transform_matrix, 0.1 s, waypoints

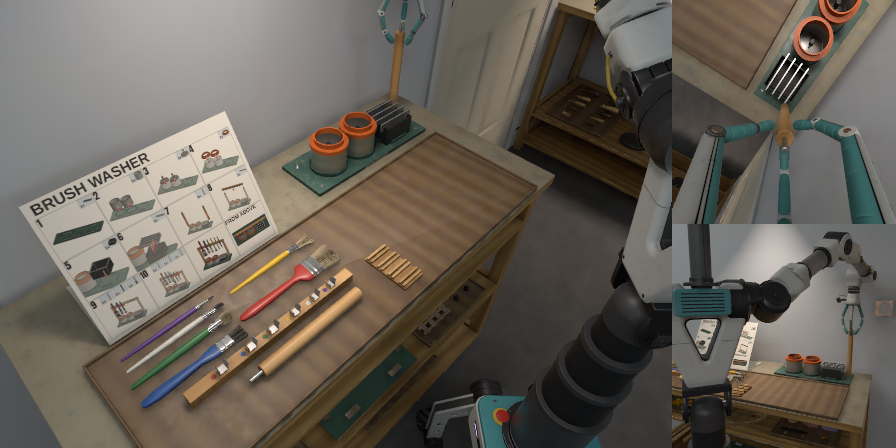R 381 -779 251, 0 1 -100, 76 -65 -1, 33, tips 0 -23 200, 20 11 199, -20 12 200. Base. Camera 532 498 851, 0 -70 -72, -100 -2 2
matrix: 0.649 0.760 -0.002 0.381 0.760 -0.649 0.011 -0.779 0.007 -0.009 -1.000 0.251; gripper: 0.033; thumb: 0.000 -0.023 0.200; index: 0.020 0.011 0.199; middle: -0.020 0.012 0.200
base: 0.000 0.000 0.000

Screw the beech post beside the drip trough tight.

matrix: 0.348 0.937 0.000 0.381 0.937 -0.348 0.003 -0.780 0.003 -0.001 -1.000 0.252; gripper: 0.032; thumb: 0.000 -0.022 0.200; index: 0.021 0.010 0.199
